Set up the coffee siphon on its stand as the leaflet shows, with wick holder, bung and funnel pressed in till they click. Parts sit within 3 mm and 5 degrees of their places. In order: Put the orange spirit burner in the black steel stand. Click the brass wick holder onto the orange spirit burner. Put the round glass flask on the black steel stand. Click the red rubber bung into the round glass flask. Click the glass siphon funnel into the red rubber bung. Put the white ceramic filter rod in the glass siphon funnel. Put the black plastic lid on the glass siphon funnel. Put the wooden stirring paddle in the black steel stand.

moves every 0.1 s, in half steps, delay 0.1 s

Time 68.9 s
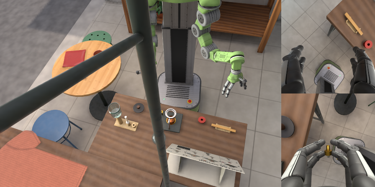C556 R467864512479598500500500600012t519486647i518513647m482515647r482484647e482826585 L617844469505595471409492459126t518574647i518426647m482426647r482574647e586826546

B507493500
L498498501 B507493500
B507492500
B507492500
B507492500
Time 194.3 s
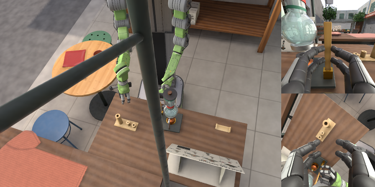C556 R434823453489598481467514593040t518472647i518528647m482528646r482472646e438786539 L492859453474501404404503526012t519513646i518485646m482486646r482514646e537807563

L501508502
L501502502t500487494i500518492m500519491r500482492
Lt500496498i500506498m500507498r500494498
Lt500501500i500499500m500499500r500501500
R501498502 Lt500501500i500499500m500499500r500501500
Lt500501500i500498500m500498500r500501500
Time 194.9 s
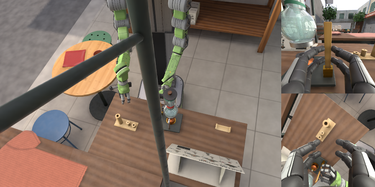C556 R434823453489598481467514593040t518472647i518528647m482528646r482472646e438786539 L492861453474501404404503526015t519515647i518483646m482484647r482516647e536807562

Lt500502500i500498500m500498500r500502500
Lt500506500i500495500m500495500r500505500
Li500496500m500496500
Li500498500
hold
Li500501500
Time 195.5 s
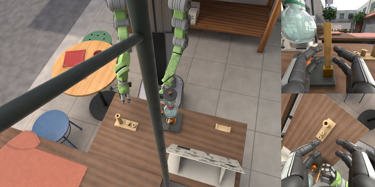C556 R434823453489598481467514593040t518472647i518528647m482528646r482472646e438786539 L492861453474501404404503526026t519521647i518478646m482479647r482521647e536807562

hold
hold
L501500504499500502500
L502500506495500503500
L503500505495498505500
L503500503495498505500
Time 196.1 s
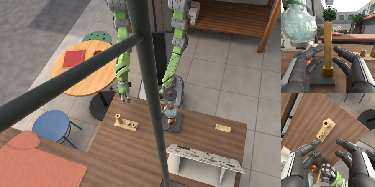C556 R434823453489598481467514593040t518472647i518528647m482528646r482472646e438786539 L492861453474498404404502526026t519521647i518479646m482479647r482521647e536807561

hold
L501498502
hold
Lt500495500i500505500m500505500r500495500
hold
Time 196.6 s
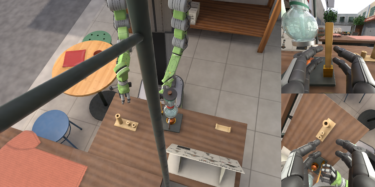C556 R434823453489598481467514593040t518472647i518528647m482528646r482472646e438786539 L492861453474496403403501526025t519521647i518479646m482479647r482521647e535807560

Lt500495500i500505500m500505500r500495500
Lt500495500i500505500m500506500r500495500
Lt500495500i500502500m500505500r500494500
Lt500498499i500502499m500502499r500498499
Lt500495498i500508497m500507497r500493497
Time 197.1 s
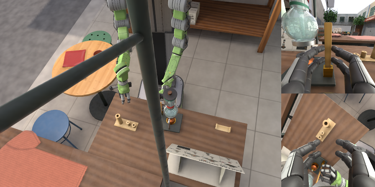C556 R434823453489598481467514593040t518472647i518528647m482528646r482472646e438786539 L492861453474496403403501526015t519514647i518483647m482484648r482515648e535807560

Lt500492496i500514494m500513494r500488494
Lt500491496i500515494m500514494r500486494
hold
L501500502502500499500
L501500502504500499500
L500498500504500499500
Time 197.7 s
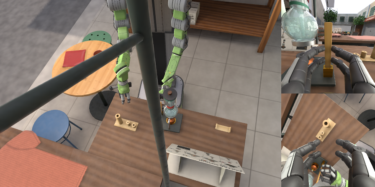C556 R434823453489598481467514593040t518472647i518528647m482528646r482472646e438786539 L492861453474497403403500526013t519514646i518485646m482485646r482514646e535807560

L500498500506500498500
hold
L501500502502500499500
Lt500496499i500507498m500507498r500493498
Lt500501500i500501500m500501500r500499500
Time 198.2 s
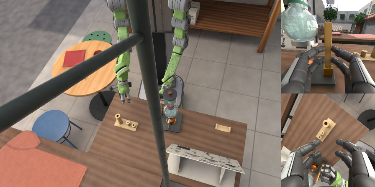C556 R434823453489598481467514593040t518472647i518528647m482528646r482472646e438786539 L492861453474500403403500526013t519514646i518485646m482485646r482515646e536807562

Li500499500m500499500r500501500
Lt500501500i500498500m500498500r500501500
Lt500501500i500498500m500498500r500502500
Lt500503500i500497500m500497500r500503500
Lt500505500i500496500m500496500r500504500
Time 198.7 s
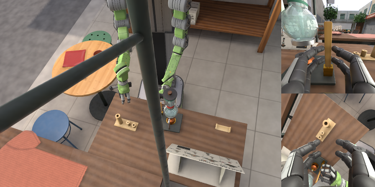C556 R434823453489598481467514593040t518472647i518528647m482528646r482472646e438786539 L492861453474501403403500526018t519516647i518482647m482483647r482517647e536807562

Li500498500
Li500499500
hold
hold
hold
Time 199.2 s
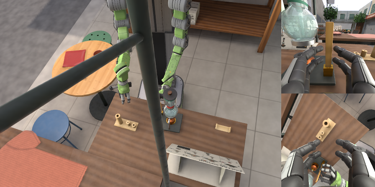C556 R434823453489598481467514593040t518472647i518528647m482528646r482472646e438786539 L492861453474501403403500526025t519521647i518480647m482479647r482521647e536807562

hold
hold
hold
hold
hold
L504498515
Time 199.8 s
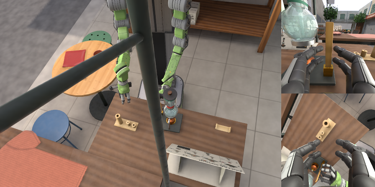C556 R434823453489598481467514593040t518472647i518528647m482528646r482472646e438786539 L492861453474501403403500526025t519521647i518480647m482479647r482521647e536807562

L508498531
L512498546
L513494558498502499500
L515486573496506499500
L513476581496510499500
